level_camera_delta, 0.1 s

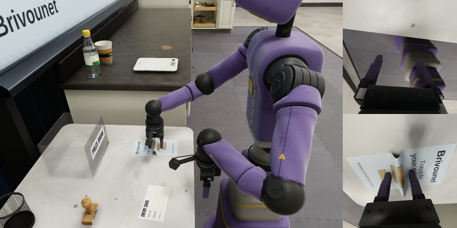R -73 645 741, -1 100 0, -100 -1 1, 36. L 96 594 497, 0 100 0, 7 0 100, 68. Camera 1401, -1 55 83, 100 1 0

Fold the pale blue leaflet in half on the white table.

R501498500 L500500500500500500500
